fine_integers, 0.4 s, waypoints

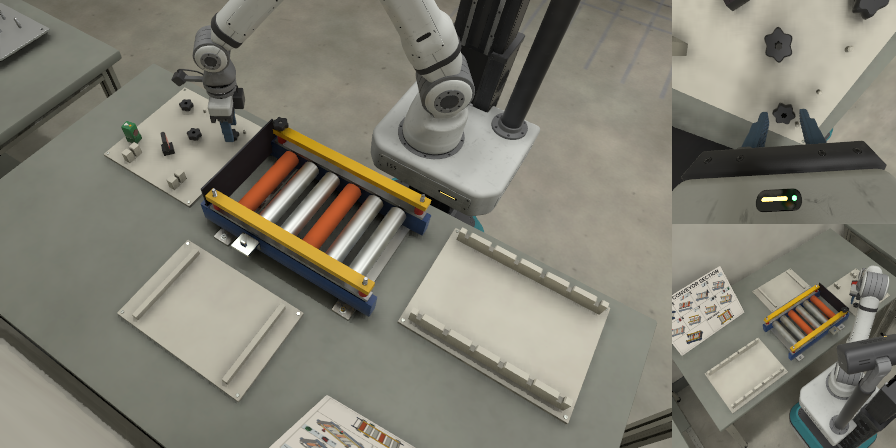R 361 -387 864, 0 0 -100, -82 -57 0, 44. Base. Camera 910 269 1722, -46 -29 -84, -56 83 2
36060,-38720,86359,-27778,14614,2,4401,0,0,0

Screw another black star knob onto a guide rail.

36018,-38676,85031,-27787,14621,-40,4401,3,3,2
